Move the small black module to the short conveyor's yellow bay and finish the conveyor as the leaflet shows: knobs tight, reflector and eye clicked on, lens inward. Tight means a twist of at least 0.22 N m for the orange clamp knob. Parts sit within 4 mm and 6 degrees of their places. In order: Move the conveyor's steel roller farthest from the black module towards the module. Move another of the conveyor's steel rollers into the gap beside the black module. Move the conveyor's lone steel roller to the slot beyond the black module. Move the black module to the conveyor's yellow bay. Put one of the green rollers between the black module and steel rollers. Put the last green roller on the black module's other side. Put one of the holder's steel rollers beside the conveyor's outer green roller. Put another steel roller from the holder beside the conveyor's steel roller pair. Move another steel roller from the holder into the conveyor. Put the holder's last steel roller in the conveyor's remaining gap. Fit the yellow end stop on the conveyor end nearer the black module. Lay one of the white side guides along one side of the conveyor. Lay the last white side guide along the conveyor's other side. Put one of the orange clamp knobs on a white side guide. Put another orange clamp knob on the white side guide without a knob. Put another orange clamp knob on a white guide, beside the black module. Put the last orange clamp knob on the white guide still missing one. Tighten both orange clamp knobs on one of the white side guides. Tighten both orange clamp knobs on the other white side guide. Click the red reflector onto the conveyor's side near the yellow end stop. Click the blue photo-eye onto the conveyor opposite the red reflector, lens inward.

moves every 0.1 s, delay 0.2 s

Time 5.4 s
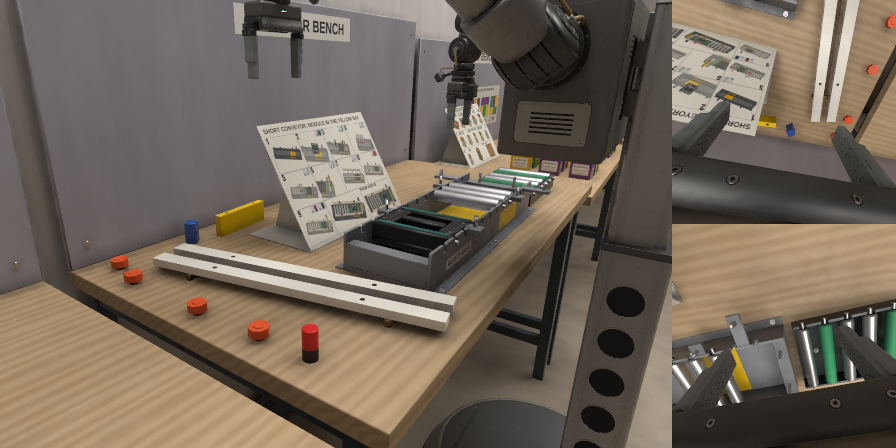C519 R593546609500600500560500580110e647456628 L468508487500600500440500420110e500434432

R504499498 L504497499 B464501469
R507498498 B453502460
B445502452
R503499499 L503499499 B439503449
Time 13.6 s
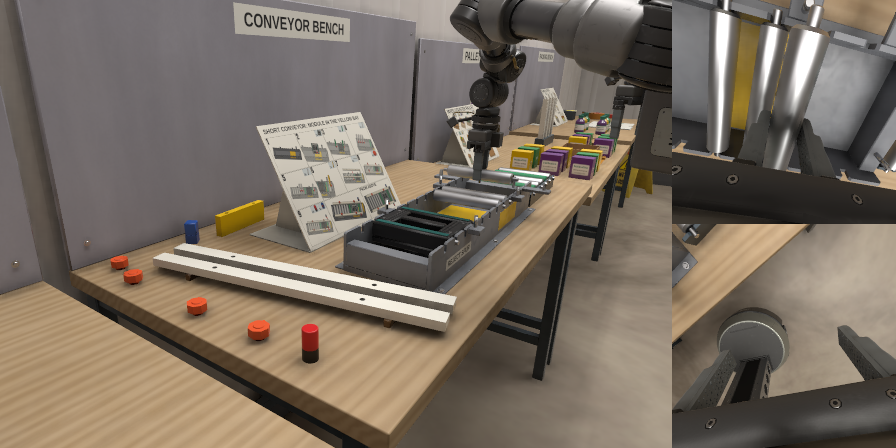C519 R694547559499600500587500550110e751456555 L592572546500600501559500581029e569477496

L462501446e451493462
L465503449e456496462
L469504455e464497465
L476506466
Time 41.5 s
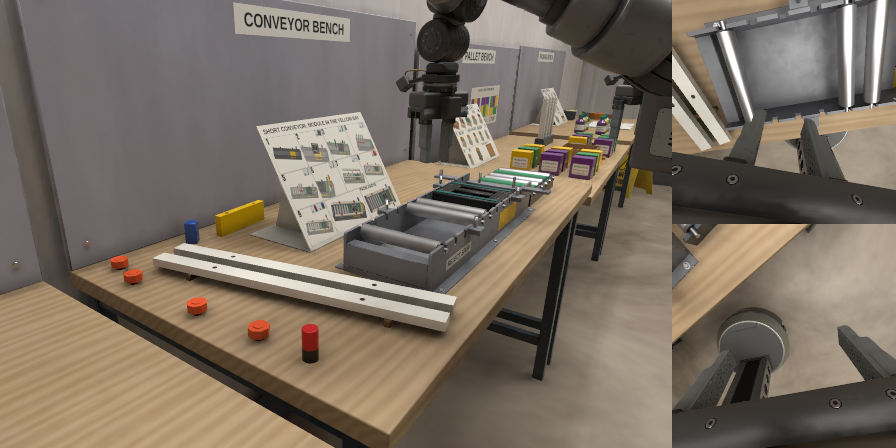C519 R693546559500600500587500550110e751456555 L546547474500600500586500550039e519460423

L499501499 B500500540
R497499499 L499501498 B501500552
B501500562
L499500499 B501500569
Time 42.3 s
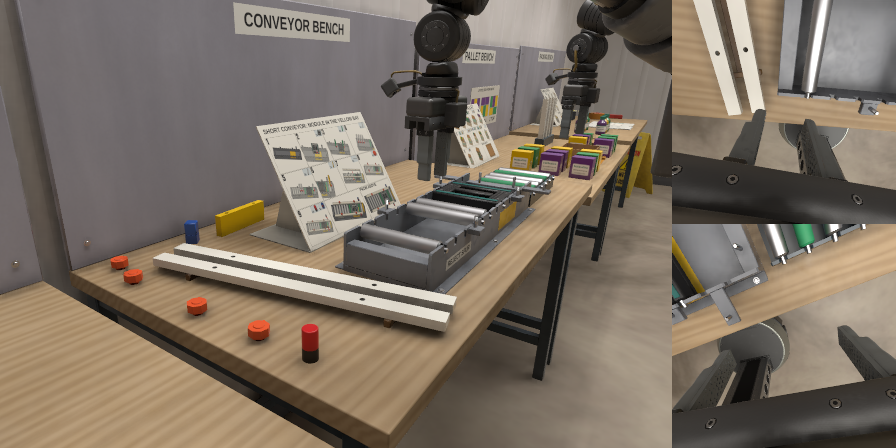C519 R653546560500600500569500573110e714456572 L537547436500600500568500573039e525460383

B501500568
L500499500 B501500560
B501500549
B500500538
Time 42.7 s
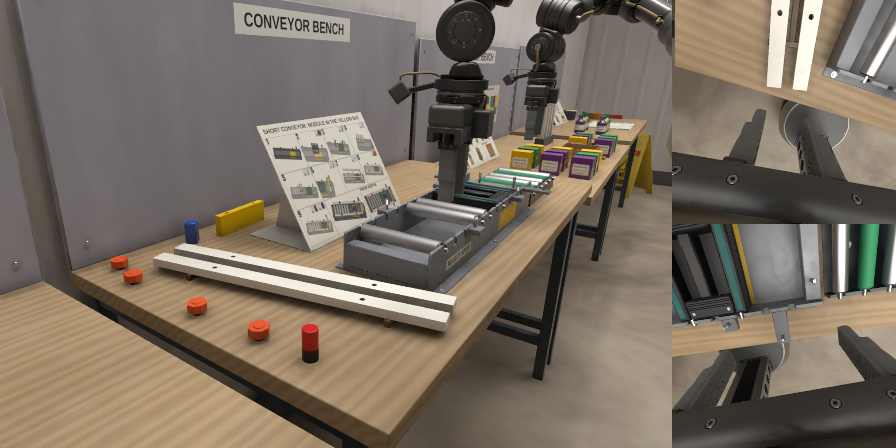C519 R625546553500600500552500586110e681456578 L539547408500600500551500586039e538460352

R502500501 B500500525
L501500502
R502500501
hold
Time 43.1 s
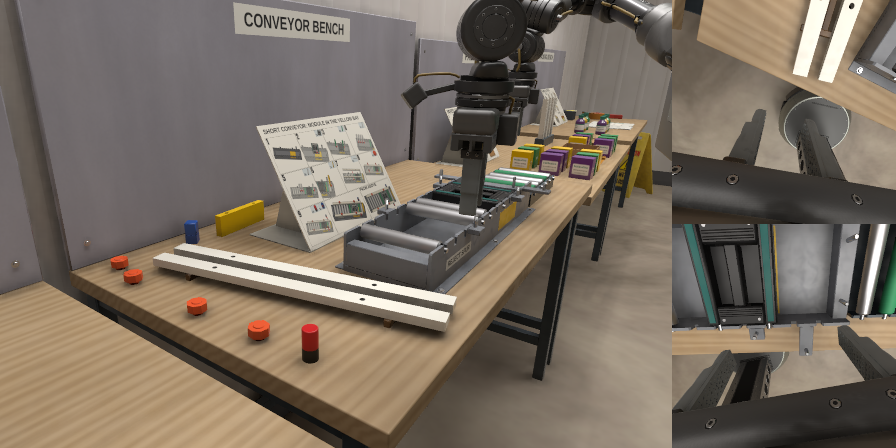C519 R613546548500600500543500590110e663456579 L541547395500600500542500591039e548460337

L500499501
hold
hold
hold
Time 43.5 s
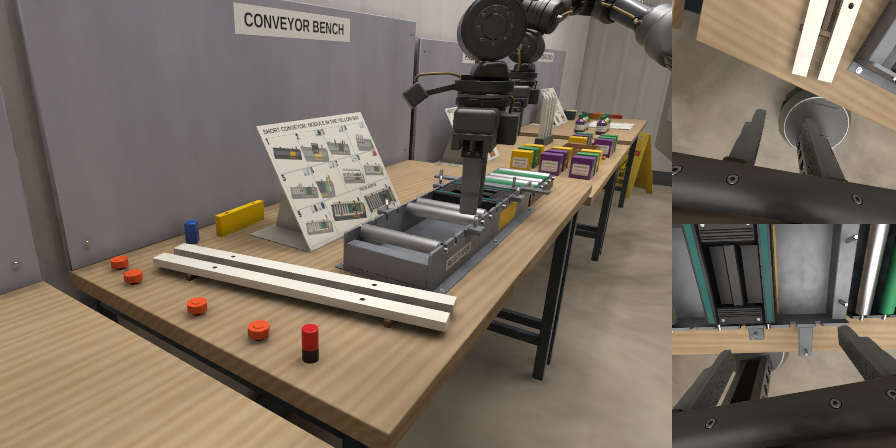C519 R614547549500600500543500590110e663456579 L541547396500600500542500591039e548460337

hold
hold
R503504508500501500460
R506509517500502500460
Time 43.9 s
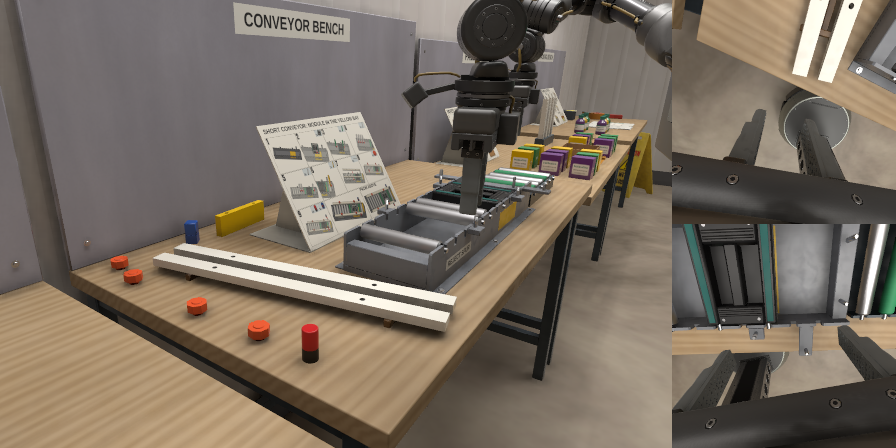C519 R614546549500600500543500590110e663456579 L541547395500600500542500591039e548460337

R512517532500503500460
R517524546500505500460
R521529556500506500460e536528515
R522531559500506500469e535527512
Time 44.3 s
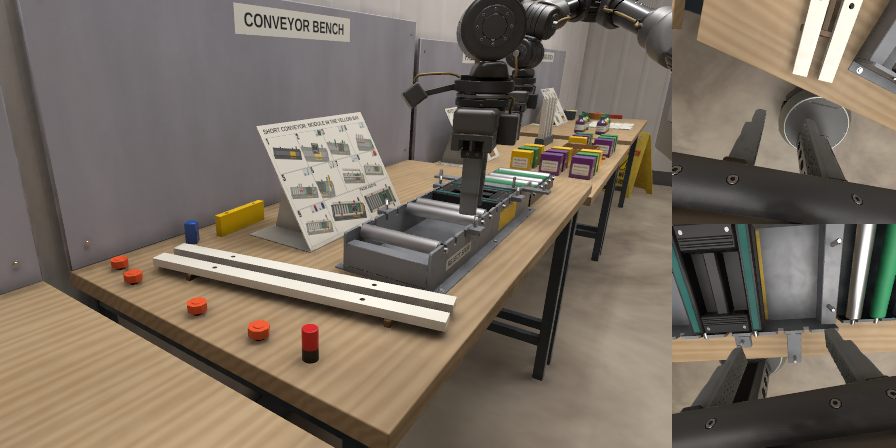C519 R617551558500600500546500589077e668460581 L541547395500600500542500591039e548460337

R523532560501506500500e531530510
R522531558501506500500e526533508
R521531558501506500500e522531506
R519530553501505500500e515527504
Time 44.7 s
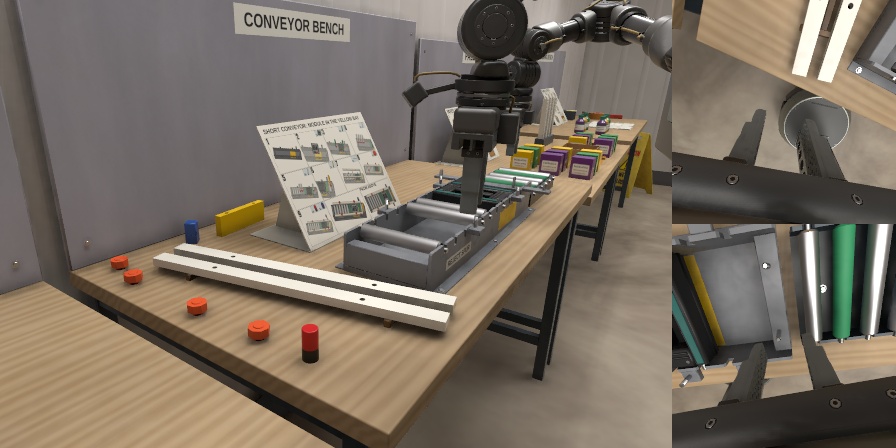C519 R625562579500600499552501585039e682472587 L541547396500600500542500591039e548460337

R515526541501504500500e510521503
R510520527501503500500e504515502
R504512514e500509501
R501506505e501507501
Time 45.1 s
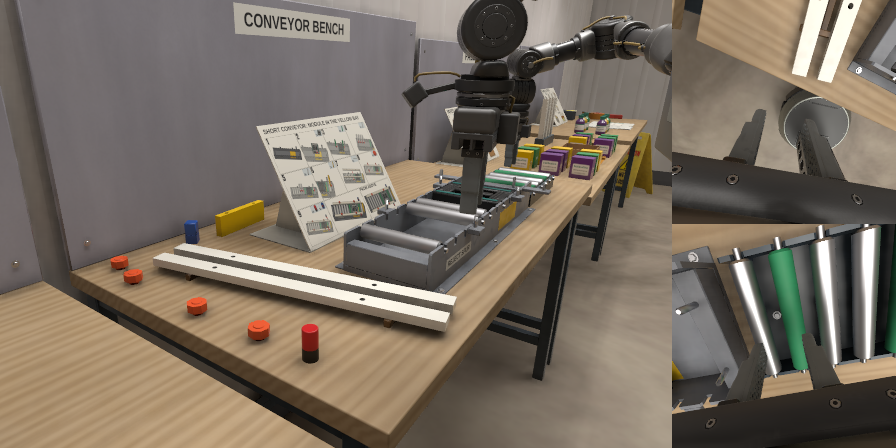C519 R634576601500600499559501581039e689483588 L541546396500600500542500591039e548460337

R500502501
R500501500
hold
hold
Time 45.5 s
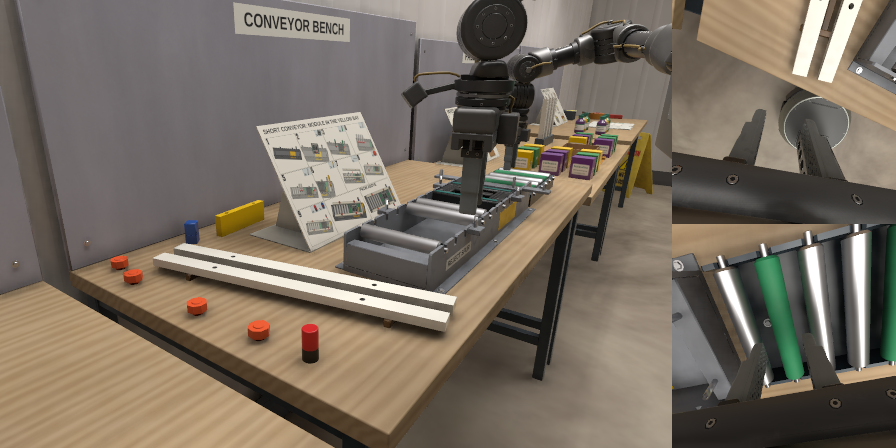C519 R635578603500600500560500580039e689486589 L541547395500600500542500591039e548460337

hold
hold
R500507500
R500516500
R500526500
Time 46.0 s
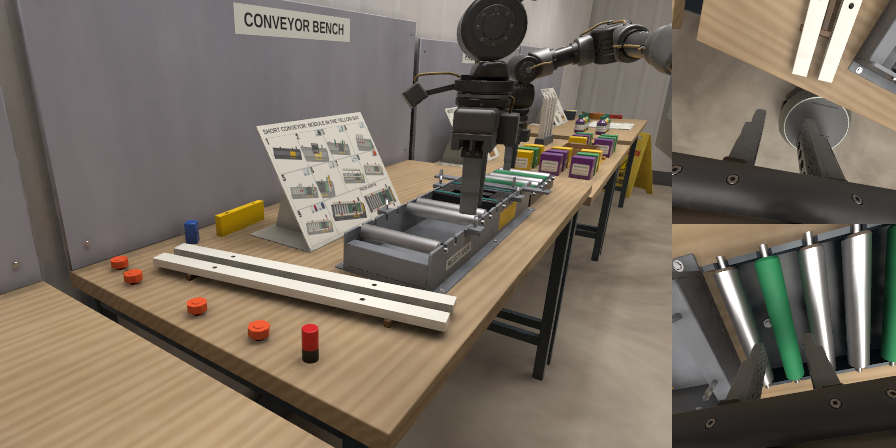C519 R634578603500600500560500580039e689486589 L541547395500600500542500591039e548460337

R500532500e494519501
R500531499e496522501
R501523499
R500513500
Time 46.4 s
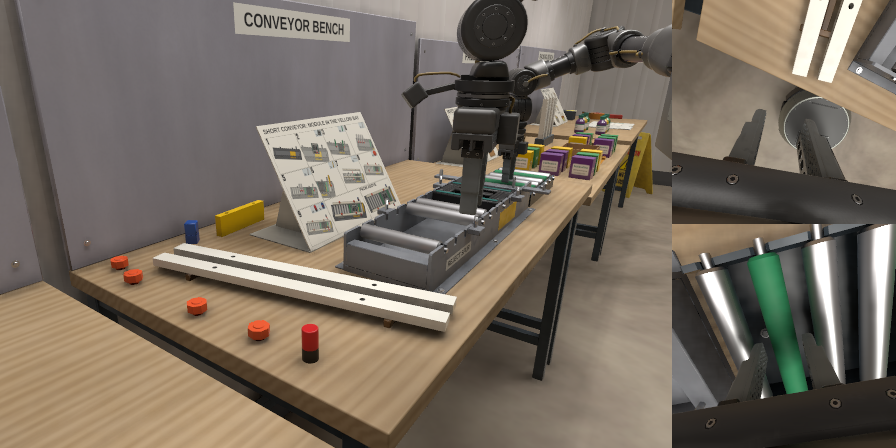C519 R634590603501600500559500580039e687491589 L541547395500600500542500591039e548460337

R500506500
R500502500
hold
R500500500500500500461
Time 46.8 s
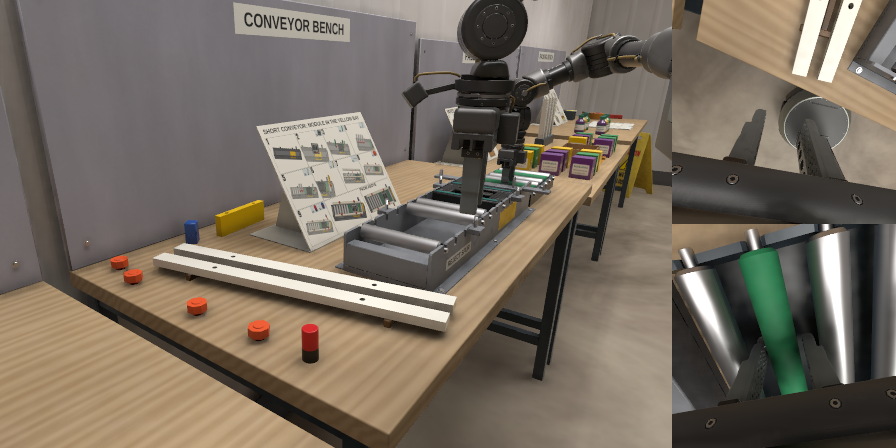C519 R634595603500600500560500580039e686495589 L541547395500600500542500591039e548460337

hold
hold
hold
hold
hold
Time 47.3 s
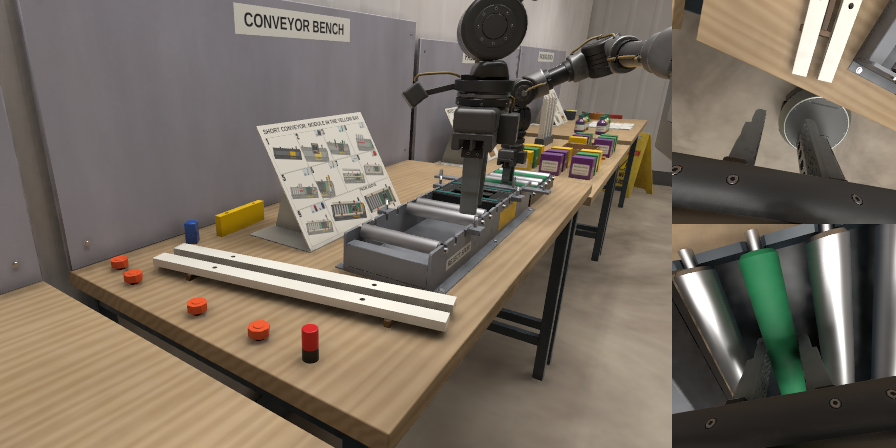C519 R634595603500600500560500580029e686495589 L541547395500600500542500591039e548460337

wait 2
R500491500
R500480499
R498466497
R495456493
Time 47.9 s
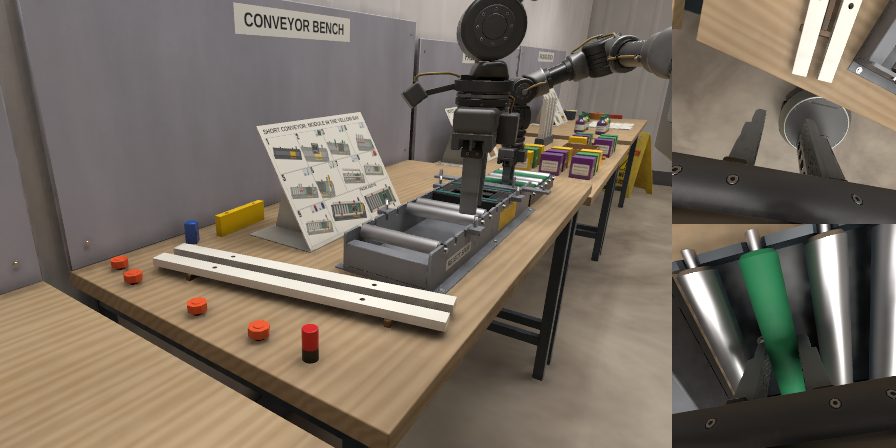C519 R634593603500600500560500580029e686495589 L541547396500600500542500591039e548460337

R484457478
R473467463
R463479450e467485499
R459488444e455480496
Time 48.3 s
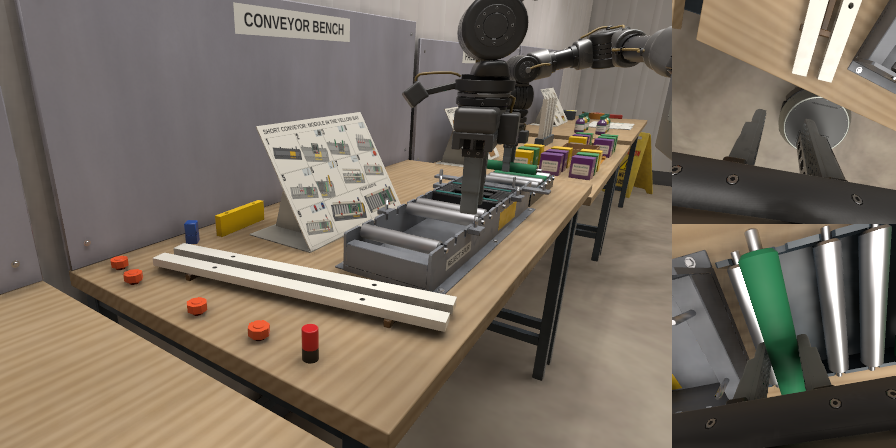C519 R630577597499600500560500580029e688490589 L541546396500600500542500591039e548460337

R457493441e448480493
R458494442
R458495441
R458496441
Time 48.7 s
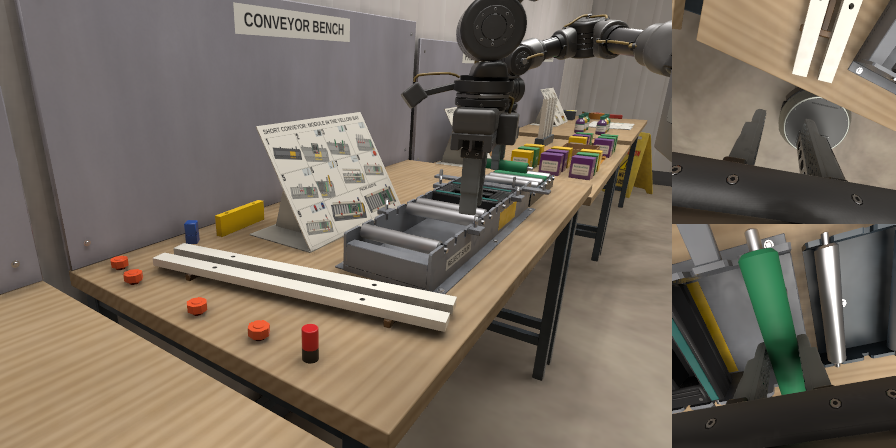C519 R614572575500600501560499580029e672483588 L541547395500600500542500591039e548460337

R458496442e441493478
R458495441e441492473
R458494442e441486466
R459496443e444487462
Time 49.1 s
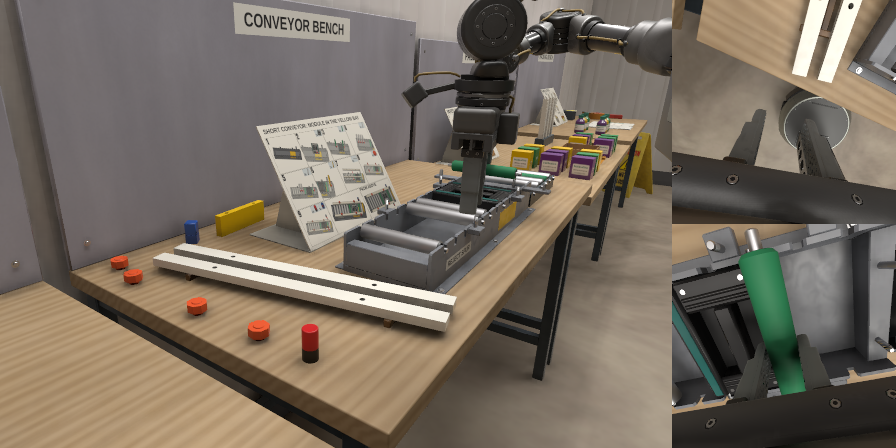C519 R596571552500600500560500580029e648480581 L541547396500600500542500591039e548460337

R461499445e448492460
R465505451e455501462
R476511466
R486515481
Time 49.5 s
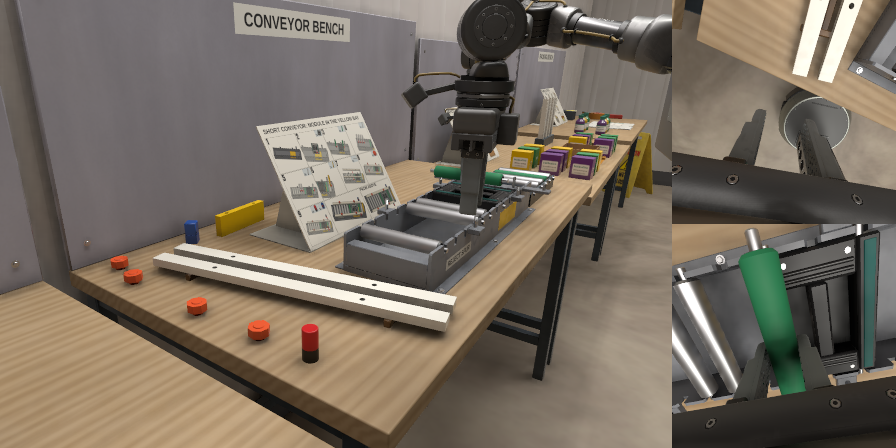C519 R579570529500600500560500580029e624476567 L541547395500600500542500591039e548460337

R495513493
R499507498
hold
R500500500
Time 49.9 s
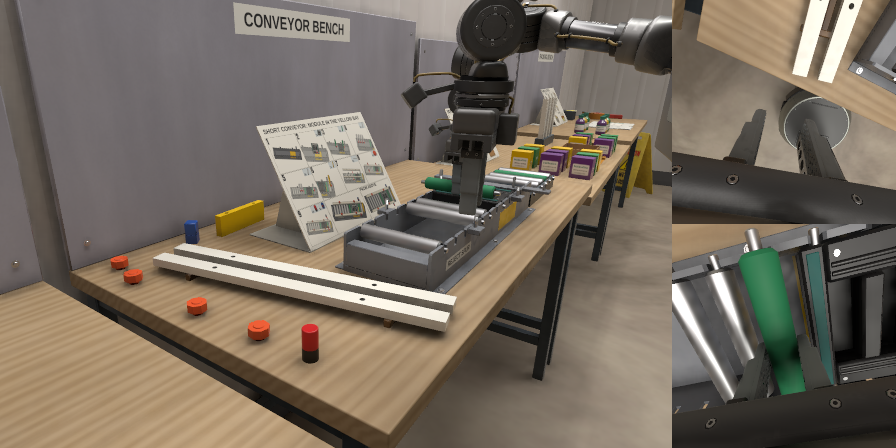C519 R574576522500600500560500580029e614479559 L541547395500600500542500591039e548460337

hold
hold
hold
R501507500
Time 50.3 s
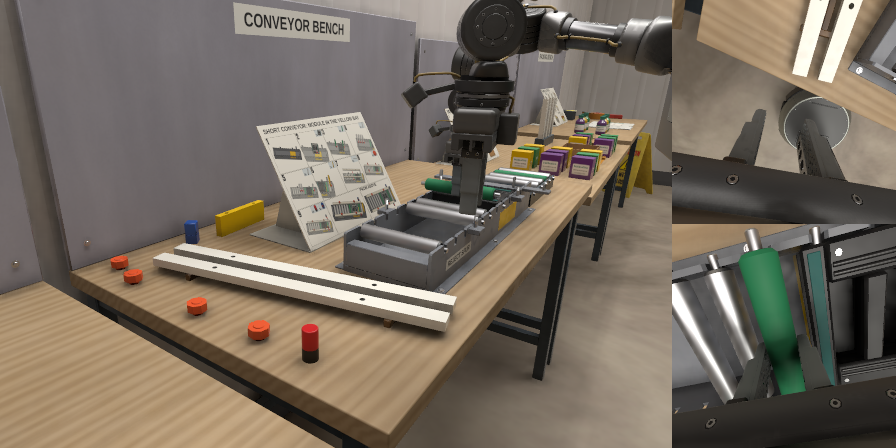C519 R573576522500600500559500580029e614480559 L541547395500600500542500591039e548460337

R502515500
R502522500
R500521500
R500516500
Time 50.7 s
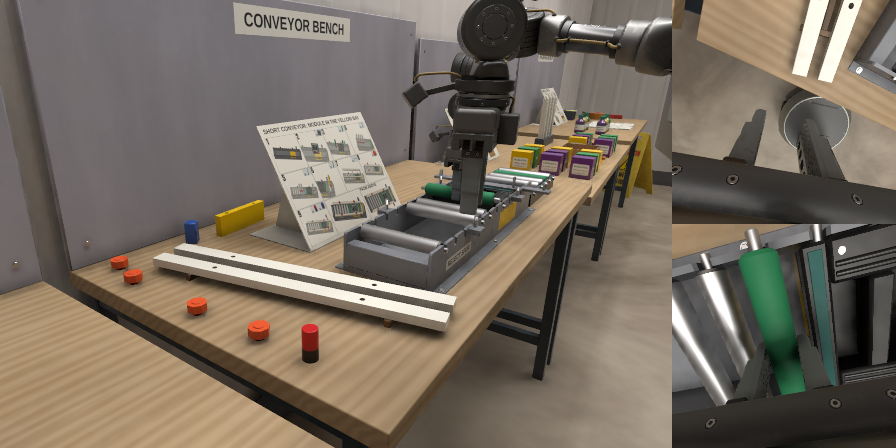C519 R574580522500600500560500580029e614482559 L541547395500600500542500591039e548460337

R500509500500501500510
hold
R501500499500500500500
hold
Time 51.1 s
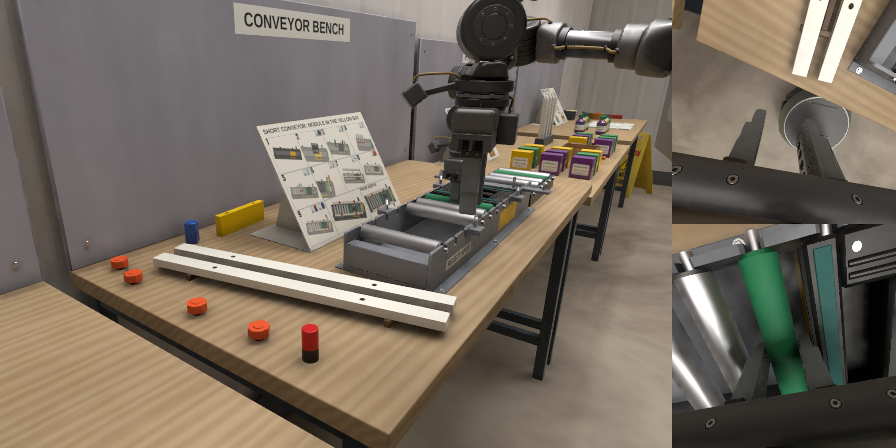C519 R574586522500600500560500580038e613487558 L541547395500600500542500591039e548460337

R500500500
hold
hold
hold
